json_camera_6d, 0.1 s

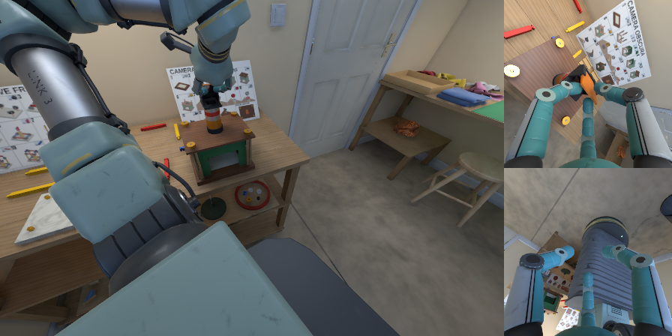R 515 346 54, -18 52 83, -77 45 -45, 49, tips 0 -33 147, 28 16 147, -28 16 146. L -118 -230 469, -30 1 96, -26 -96 -8, 21, tips 0 19 146, 16 -10 146, -16 -9 146. Base. Head 50 45. Camera 491, 0 -71 -71
{"right": {"position": [0.515, 0.346, 0.054], "rotation": [0.615, 0.723, -0.315, -0.767, 0.455, -0.453], "gripper": 0.049, "thumb": [0.000, -0.033, 0.147], "index": [0.028, 0.016, 0.147], "middle": [-0.028, 0.016, 0.146]}, "left": {"position": [-0.118, -0.230, 0.469], "rotation": [-0.918, 0.275, -0.286, -0.264, -0.962, -0.076], "gripper": 0.021, "thumb": [0.000, 0.019, 0.146], "index": [0.016, -0.010, 0.146], "middle": [-0.016, -0.009, 0.146]}, "base": [0.000, 0.000, 0.000], "head": [0.871, 0.784]}

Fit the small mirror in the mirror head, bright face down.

{"right": {"position": [0.515, 0.346, 0.054], "rotation": [0.615, 0.722, -0.315, -0.767, 0.455, -0.453], "gripper": 0.049, "thumb": [0.000, -0.032, 0.147], "index": [0.028, 0.016, 0.147], "middle": [-0.028, 0.016, 0.146]}, "left": {"position": [-0.111, -0.231, 0.446], "rotation": [-0.918, 0.274, -0.286, -0.264, -0.962, -0.076], "gripper": 0.021, "thumb": [0.000, 0.019, 0.146], "index": [0.016, -0.010, 0.146], "middle": [-0.016, -0.009, 0.146]}, "base": [0.000, 0.000, 0.000], "head": [0.871, 0.784]}
